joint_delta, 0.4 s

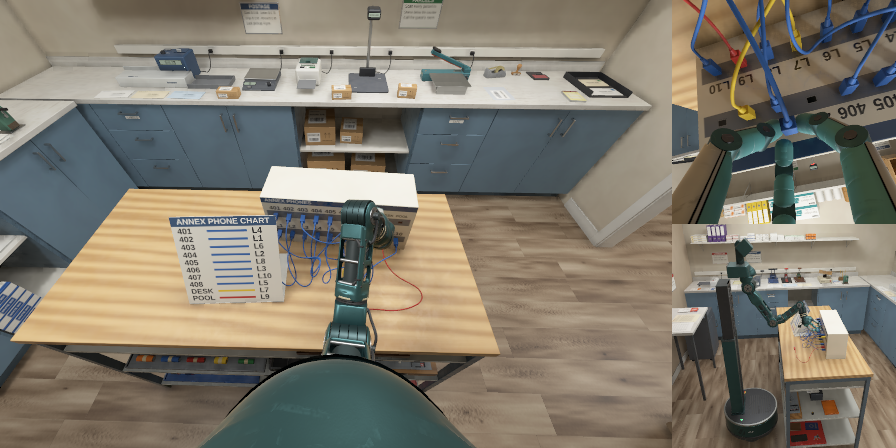R joints 7 25 104 -27 -108 -48, 613 -109 205, 74 -6 -67, 53 65 54, 14, tips 0 -9 153, 18 10 155, -14 8 152. Torso joints 820. Base. Head 0 50. Camera 107 0 810, 64 0 -77, 0 -100 0

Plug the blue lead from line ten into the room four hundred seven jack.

R457494447494535559486t500506497i487493494m500500500 B500500500
